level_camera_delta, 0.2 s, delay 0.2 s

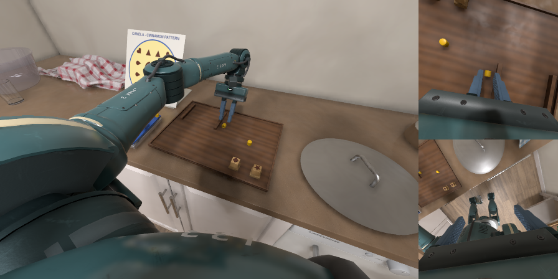R 288 -15 70, 0 100 0, 80 0 -60, 110. L 62 384 512, -18 90 -39, -91 0 42, 23. Base. Head 37 44. Camera 1346, 0 70 72, 100 0 0

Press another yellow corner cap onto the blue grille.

L500506498500500500500 B500500500
